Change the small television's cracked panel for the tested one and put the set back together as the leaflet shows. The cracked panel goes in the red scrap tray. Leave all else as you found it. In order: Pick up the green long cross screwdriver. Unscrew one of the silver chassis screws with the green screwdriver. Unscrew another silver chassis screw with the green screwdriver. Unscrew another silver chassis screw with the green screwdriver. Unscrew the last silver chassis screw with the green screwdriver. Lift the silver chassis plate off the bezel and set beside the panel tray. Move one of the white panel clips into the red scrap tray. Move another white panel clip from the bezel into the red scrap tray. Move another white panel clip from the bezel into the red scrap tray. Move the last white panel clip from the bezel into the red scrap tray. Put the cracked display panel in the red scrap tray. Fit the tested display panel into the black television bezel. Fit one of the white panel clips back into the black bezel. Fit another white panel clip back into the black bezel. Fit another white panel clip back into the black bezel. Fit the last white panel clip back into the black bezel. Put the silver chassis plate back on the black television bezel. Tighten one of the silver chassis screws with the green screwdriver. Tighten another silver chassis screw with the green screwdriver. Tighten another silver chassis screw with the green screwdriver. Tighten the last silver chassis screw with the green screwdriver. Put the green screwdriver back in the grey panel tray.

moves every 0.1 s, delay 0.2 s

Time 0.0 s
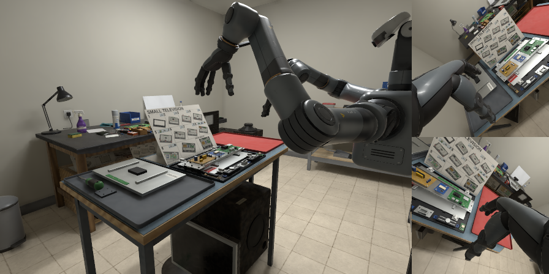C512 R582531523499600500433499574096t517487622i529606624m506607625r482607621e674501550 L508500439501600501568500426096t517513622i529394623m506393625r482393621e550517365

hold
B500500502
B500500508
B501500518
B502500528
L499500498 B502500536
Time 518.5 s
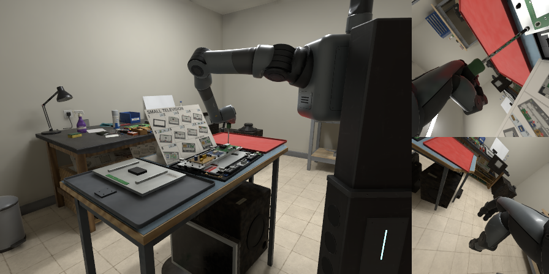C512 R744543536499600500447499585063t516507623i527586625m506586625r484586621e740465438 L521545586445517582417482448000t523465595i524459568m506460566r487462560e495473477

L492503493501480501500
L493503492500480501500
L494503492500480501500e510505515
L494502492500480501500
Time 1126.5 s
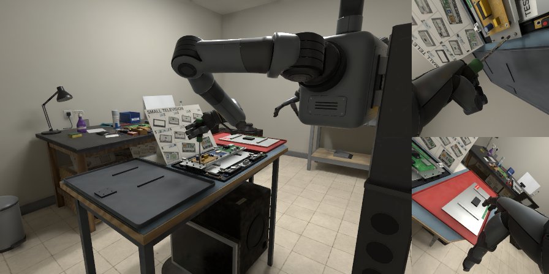C512 R624543594499600500417499556096t517474616i531621614m506622615r480622611e692458516 L477545470425527440550463422000t523465594i525457567m506461565r487465558e487476414

L501502496
L501502496499500499500
hold
hold
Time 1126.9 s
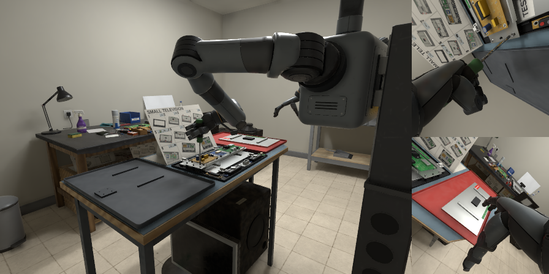C512 R624543594499600500417499556096t517474616i531621614m506622615r480622611e692458516 L477545469425527440549462422000t523465594i525457567m506461565r487465558e487476413

hold
L501500500
L502501499501500501500
L501502499
L500503500
hold
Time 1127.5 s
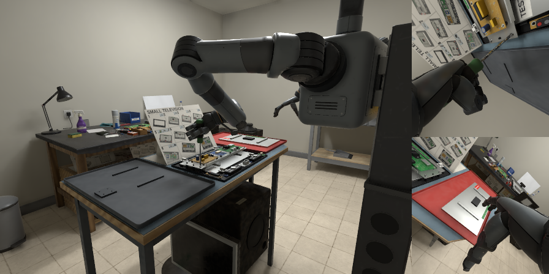C512 R624543594499600500417499556096t517474616i531621614m506622615r480622611e692458516 L478546469425527440549462422000t523465594i525457567m506461565r487465558e487477413

L500502500
hold
hold
hold
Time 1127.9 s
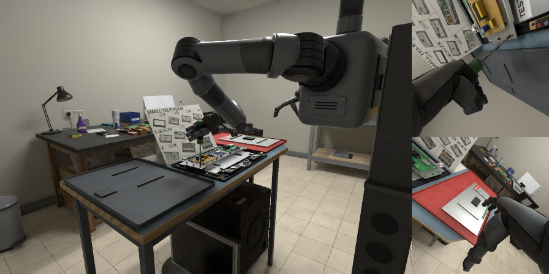C512 R624543594499600500417499556096t517474616i531621614m506622615r480622611e692458516 L477547469425527440550462422000t523465594i525457568m506461565r487465558e487477413

L499502502500506500500
L497504504500511500500
L497504504500513500500
L498504504499513500500m500497500r500495502
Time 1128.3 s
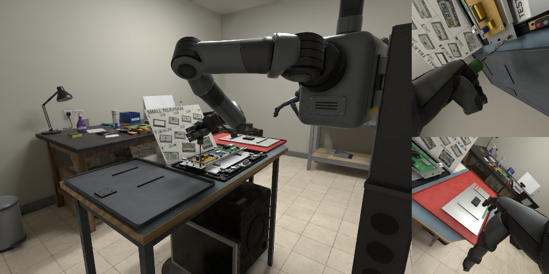C512 R624543594499600500417499556096t517474616i531621614m506622615r480622611e692458516 L477547470421527444545462419000t523464593i525457567m506461565r487465558e487477413

L498504505499513500500m500496499r500494503
L497504505499512500500e500493493
L499504503499508500500m500496498r500494503
Lm500497497
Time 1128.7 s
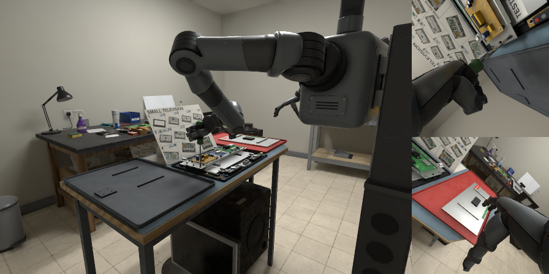C512 R624543594499600500417499556096t517474616i531621614m506622615r480622611e692458516 L475547473413527460529463412000t523464593i525456568m506460566r487464559e486475408

Lm500498496r500494503
hold
L501505500499502500500
L501504502499507500500
L500504504498512500500
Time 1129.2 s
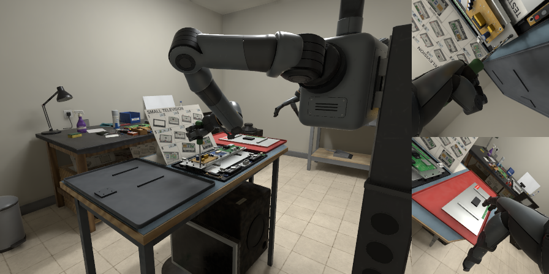C512 R624543594499600500417499556096t517474616i531621614m506622615r480622611e692459516 L475547474411527463525463411000t523464593i525456568m506459567r487463559e486473407

L500504504499514500500
L500504504499514500500
L501504504499514500500
L502504504499513500500
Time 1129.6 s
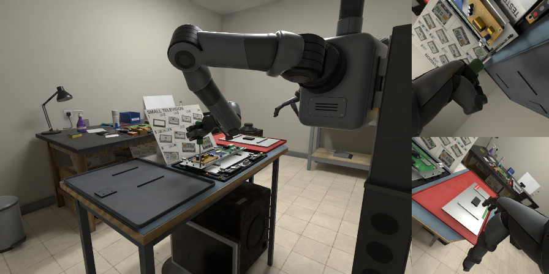C512 R624543594499600500417499556096t517474616i531621614m506622615r480622611e692459516 L474547476407527476513463408000t523464593i525456568m506459567r487463559e486472403

L502504502499509500500
hold
hold
L501504502498507499500
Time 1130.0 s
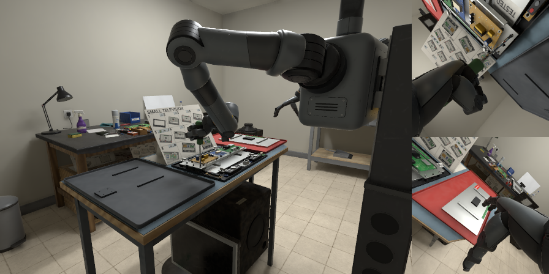C512 R624543594499600500417499556096t517474616i531621614m506622615r480622611e692459516 L474547478404526491499463407000t523464593i525456568m506459567r487463559e486471398

L501504504498512499500e500503484
L502503504499514500500
L503503504499515500500
L503503504499515500500
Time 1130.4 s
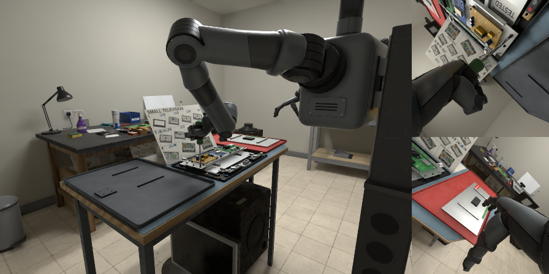C512 R624543594499600500417499556096t517474616i531621614m506622615r480622611e692459516 L474547480404527498491463408000t523464593i525456568m506459567r487462559e486471395

L503504504499514500500
L503504502499509500500
hold
hold
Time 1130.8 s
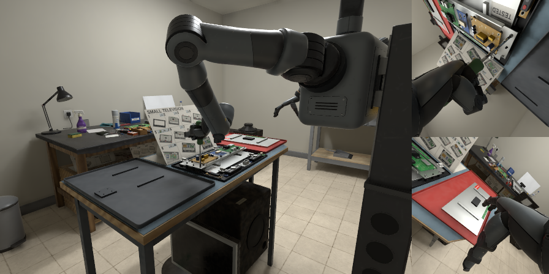C512 R624543594499600500417499556096t517474616i531621614m506622615r480622611e692458516 L474547483405526517474463411000t523464593i525456568m506459566r487462560e487470389

L501504502499508499500
L502503505499513499500
L502503504499515500500
L503503504499515500500
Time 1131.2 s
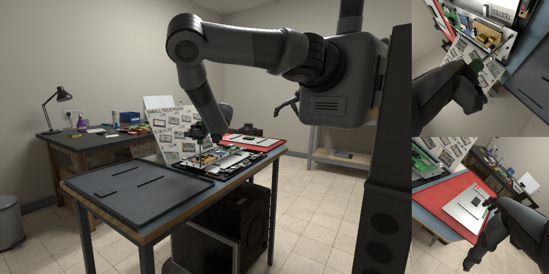C512 R624543594499600500417499556096t517474616i531621614m506622615r480622611e692458516 L474547484406526522469463413000t523464593i525456568m506459566r487462560e487470387

L504503504499515500500
L504502504499514500500
L502503501499509500500
L501503499499505500500
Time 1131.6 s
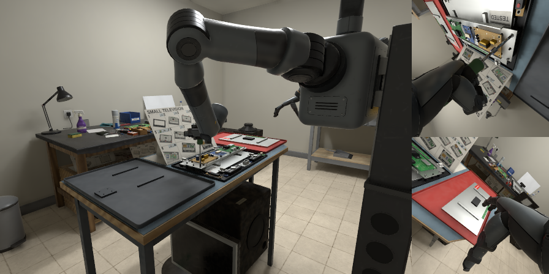C512 R624543594499600500417499556096t517474616i531621614m506622615r480622611e692458516 L476547488412526540453463420000t523464593i525456568m506459566r487462560e488469383

hold
hold
L502502501499507500500
L504502504499513500500
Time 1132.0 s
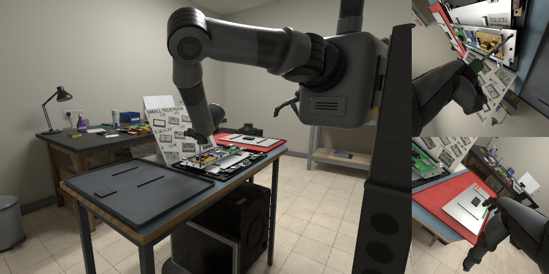C512 R624543594499600500417499556096t517474616i531621614m506622615r480622611e692458516 L476547488415526546447463424000t523464593i525456568m506459566r487462560e489469381

L505502504499515500500
L506502504499515500500e502502493
L506502504499515500500e502505493
L505502503499514499500e502507492
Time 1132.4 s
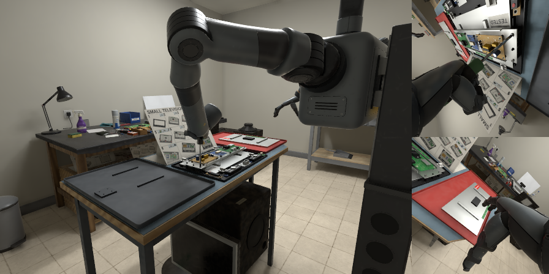C512 R624543594499600500417499556096t517474616i531621614m506622615r480622611e692458516 L477547491422526557438463431000t523464593i525456568m506459566r487462560e489470379

L502503501498510500500e501505494
hold
hold
hold
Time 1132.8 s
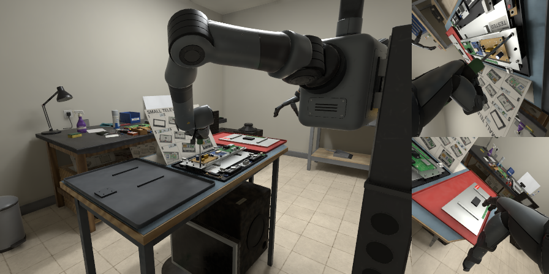C512 R624543594499600500417499556096t517474616i531621614m506622615r480622611e693459516 L479547493432526569428463442000t523464593i525457568m506460566r487461560e490472376

L505502501500506500500e499496503
L506503502500510500500
L505503502499511500500m500500498r500502498
L507503502498513500500m500500497r500504496
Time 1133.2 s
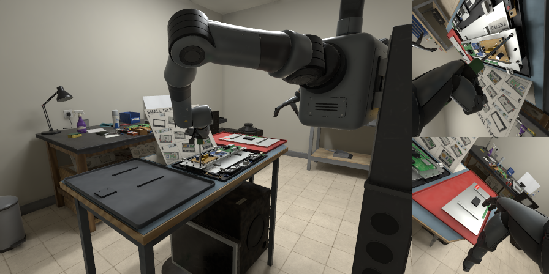C512 R624543594499600500417499556096t517474616i531621614m506622615r480622611e692458516 L480547493434526571426463445000t523464593i525457568m506460566r487460561e490472376

L508503502499515501500m500499496r500504496
L506503502500515501500m500498496r500503495
L504503502499513500500r500500495
Lm500497497r500497496
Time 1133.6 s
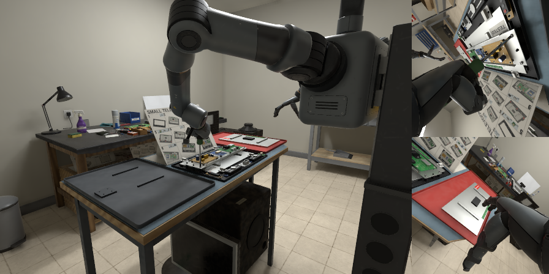C512 R624543594499600500417499556096t517474616i531621614m506622615r480622611e692458516 L482547495447526581418462458000t523464594i525457568m506462565r487464560e489462384

L501502501
hold
hold
L499501499502500501500
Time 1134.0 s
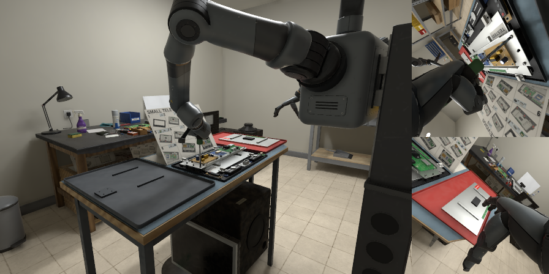C512 R624543594499600500417499556096t517474616i531621614m506622615r480622611e692458516 L483547495455528585414462467000t523465594i525457568m506462565r487465559e490458389

L498500498501498501500
L499499498501498501500
L500498500
L500496499501500500500m500496499r500496500
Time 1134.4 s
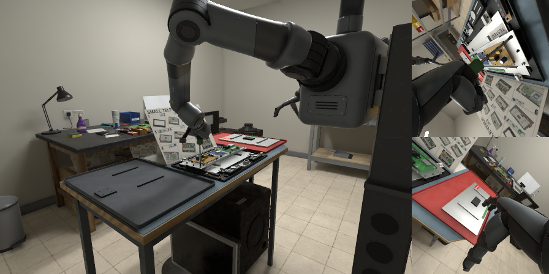C512 R624543594499600500417499556096t517474616i531621614m506622615r480622611e692458516 L483547495452528583415462464000t523464594i525457568m506462565r487465559e490459387

L500494499501499500500r500495501
L498492500501496500500m500496499r500495501
L497492500499494500500r500496500
L496494499499492500500m500497497r500497499
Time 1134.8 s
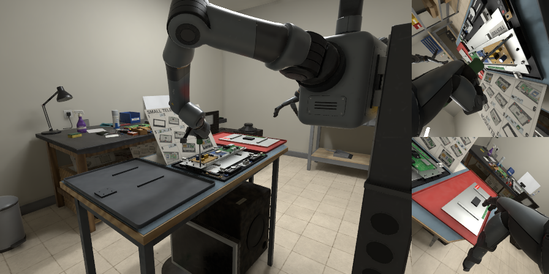C512 R624543595499600499417499556096t517474616i531621614m506622615r480622611e692458516 L482546495449526582417462460000t523464594i525456568m506460567r487462560e490460385

L497496500499490499500m500498495r500499497
L500498499498490499500m500500497r500503498e501526482
L501497500499492499500m500501495r500505497e501514491
L495498499500491500500m500500494r500506497e500496503
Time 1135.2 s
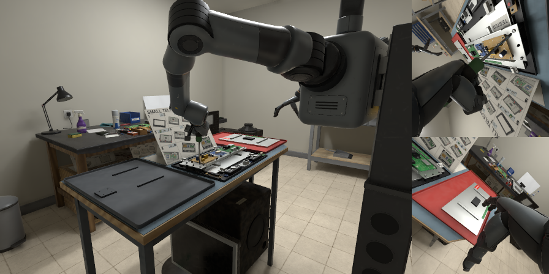C512 R624543594499600500417499556096t517474616i531621614m506622615r480622611e692458516 L479544494438526574423463448000t523464593i525456568m506460567r487460560e490466379

L492497500500491501500m500499493r500505496e499490509
L491498499500490501500m500499493
L492497498500487500500r500502498
L490497497500484500500e499487516
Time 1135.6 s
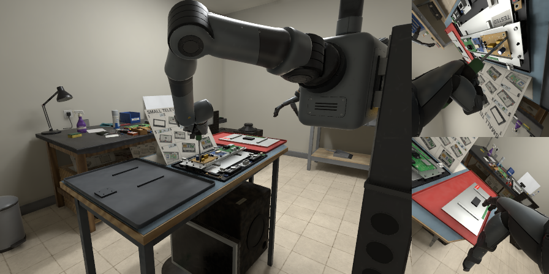C512 R624543594499600500417499556096t517474616i531621614m506622615r480622611e692459516 L477542494429526565430462439000t523464593i525457568m506462566r487464559e490467378

L489498496500482500500e499487519
L490500497500482500500
L491501497500482500500
L492500497500482500500
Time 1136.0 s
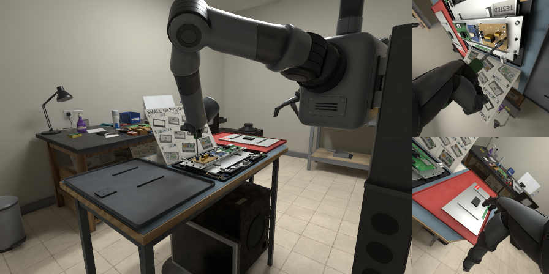C512 R624543594499600500417499556096t517474616i531621614m506622615r480622611e692459516 L472542492415527546447462424000t523464593i525457568m506463565r487465559e489462384

L492499497500482500500
L492499497500482500500
L494499497500482500500
L495500497500482500500e499499524
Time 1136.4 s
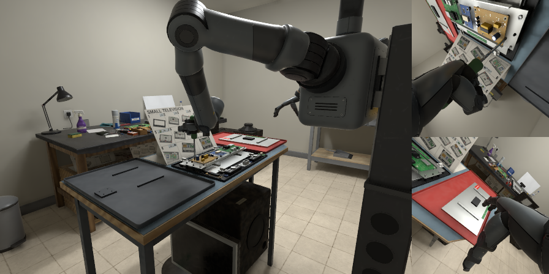C512 R624543594499600500417499556096t517474616i531621614m506622615r480622611e692459516 L468542489406527522469462413000t523464593i525457568m506463565r487465559e488461392

L496500498501482500500e500499524
L496499498501482500500
L496499497500482500500m500496499r500497501
L496498498500483500500m500495500r500495502
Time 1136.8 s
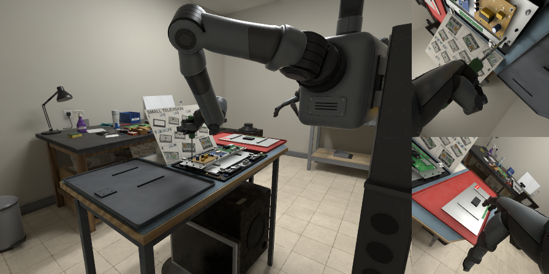C512 R624543594499600500417499556096t517474616i531621614m506622615r480622611e692458516 L465542487404526496493462408000t523464593i525457568m506463565r487465559e488461401

L496500497500483500500m500494501r500494502
L497500497501482500500r500494502
L498500498501482500500m500496499r500497501
L499500498500483500500m500498496r500500499e503504521
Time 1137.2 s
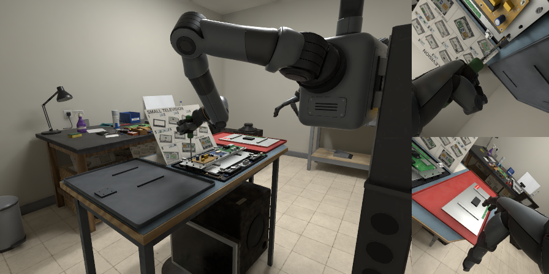C512 R624543594499600500417499556096t517474616i531621614m506622615r480622611e692459516 L463542484408526471517461409000t523464594i525456568m506459567r487460561e488463409

L498500497500483500500e504503520
L498500497500482500500
L498500497500482500500m500502496r500505498
L499499498500483500500m500502494r500506497
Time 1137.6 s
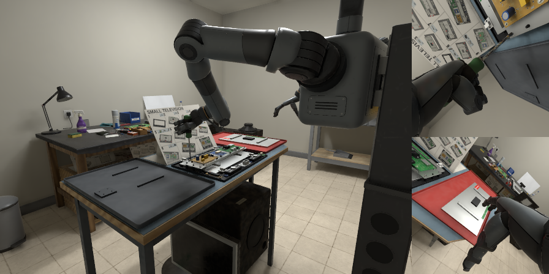C512 R624543594499600500417499556096t517474616i531621614m506622615r480622611e692458516 L463542482419526448541462417000t523464593i525456568m506458567r487460561e490465418

L501500498500484500500
L502501497501485500500m500500492r500505497
L502502497500487500500r500503498
L503502497500488500500r500501499
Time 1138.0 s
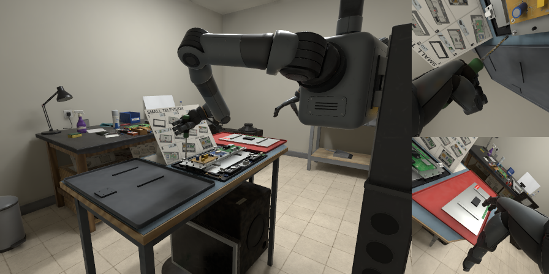C512 R624543594499600500417499556096t517474616i531621614m506622615r480622611e692458516 L463542480435526429561462430000t523464593i525457568m506461566r487464559e491469425

L504502497500490500500
L504502497500491500500
L503502498501493500500e503501506
L501501499501496500500
